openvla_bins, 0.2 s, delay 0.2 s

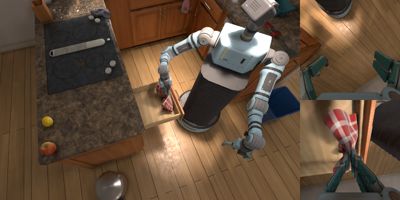R 128 -58 1231, 18 58 80, 96 -30 0, 5. L 500 299 981, 0 44 90, 89 40 -20, 120. Camera 1970, 0 -44 -90

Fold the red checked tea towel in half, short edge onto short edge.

119 134 133 128 128 128 0 128 128 128 128 128 128 255
